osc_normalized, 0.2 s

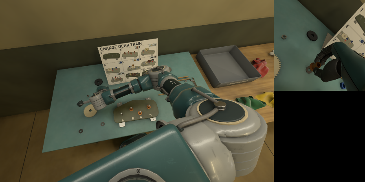R 476 52 938, 6 -1 -100, 98 -20 6, 10, tips 15 35 124, 24 61 125, 6 59 125, -10 42 56, -22 41 51. Base. Camera 111 -29 1616, 40 -19 -90, -43 -90 0

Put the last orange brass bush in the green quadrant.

[-0.269, -0.097, 0.052, -0.019, -0.054, -0.037, 1.00, -0.001, 0.007, 0.000, 0.000, 0.000, 0.000, 0.000, 0.000, 0.000, 0.000, 0.000, 0.000, 0.000, 0.000, 0.000, 0.000, 0.000, 0.000]
